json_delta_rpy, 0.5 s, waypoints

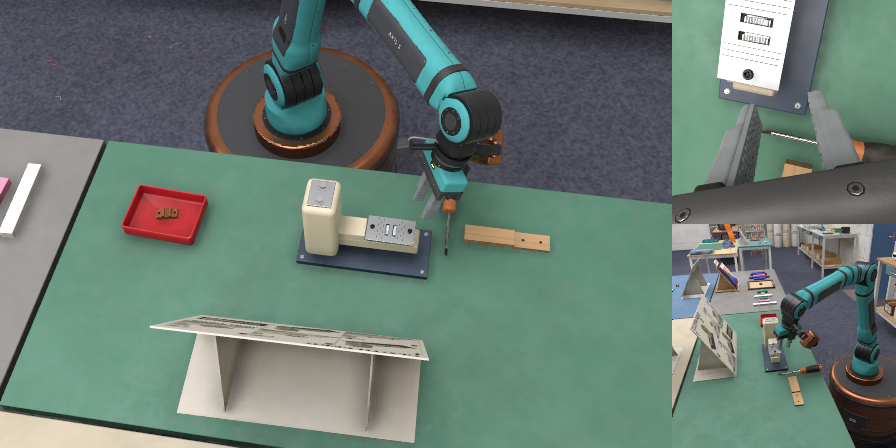R 686 381 121, 17 -26 -95, -93 -37 -6, 36. Camera 1518 351 1295, -54 -9 -83, -14 99 -2

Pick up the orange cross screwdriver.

{"arm": {"position": {"x": -43.6, "y": 23.0, "z": 1.3}, "rotation": {"roll": -19.8, "pitch": -5.6, "yaw": 25.9}, "grip": 0.40}}
